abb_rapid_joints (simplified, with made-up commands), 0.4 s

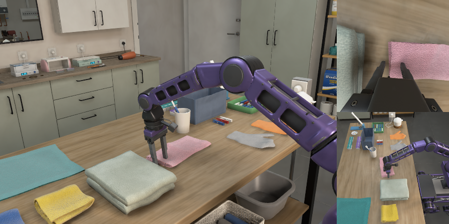R joints -1 53 7 63 -15 65 6, 658 27 17, 1 -13 -99, 11 -99 13, 44. Torso joints 54. Camera -108 663 554, 70 -63 -33, -68 -74 -4
MoveAbsJ [-1.4,53.2,7.4,63.3,-14.9,64.7,6.2], v10, fine, tool0;
g_MoveTo 43.7;
Set_torso [54.2];

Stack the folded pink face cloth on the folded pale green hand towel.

MoveAbsJ [-1.1,53.5,7.3,63.6,-15.0,64.1,6.0], v20, fine, tool0;
g_MoveTo 24.0;
